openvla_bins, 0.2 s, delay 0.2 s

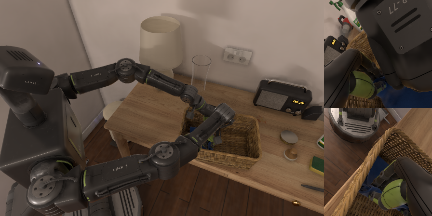R 209 170 886, 39 67 63, -88 6 47, 3, tips 17 30 125, 22 49 125, 3 47 126, -12 47 122, -27 48 109. L 244 94 944, 15 70 70, -96 -6 28, 0, tips 17 -36 124, 22 -52 126, 4 -49 126, -13 -47 122, -28 -49 109. Camera 863, -3 -68 -73

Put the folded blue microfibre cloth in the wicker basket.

141 129 131 129 134 116 0 128 128 128 128 128 128 128 128 128 128 128 128 128 128 128 142 128 131 125 140 121 0 128 128 128 128 128 128 128 128 128 128 128 128 128 128 128
